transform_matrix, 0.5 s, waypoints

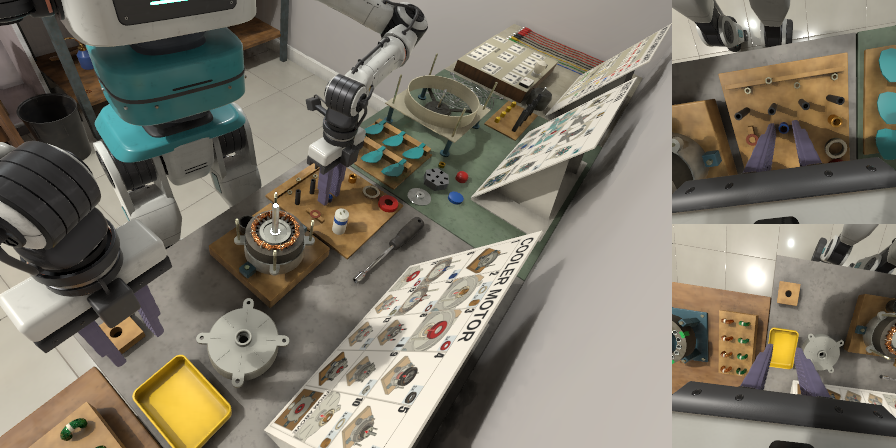R 551 -281 170, 0 0 -100, -20 98 0, 40. L 377 185 19, 0 0 -100, -19 98 0, 31. Base. Camera 815 -254 654, -43 48 -76, 62 77 13
right matrix: -0.980 -0.197 0.003 0.551 -0.197 0.980 -0.001 -0.281 -0.002 -0.002 -1.000 0.170; gripper: 0.040
left matrix: -0.982 -0.190 0.001 0.377 -0.190 0.982 0.003 0.185 -0.002 0.003 -1.000 0.019; gripper: 0.031
base: 0.000 0.000 0.000

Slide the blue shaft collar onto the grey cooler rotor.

left matrix: -0.980 -0.198 0.002 0.378 -0.198 0.980 0.003 0.185 -0.003 0.002 -1.000 0.016; gripper: 0.010
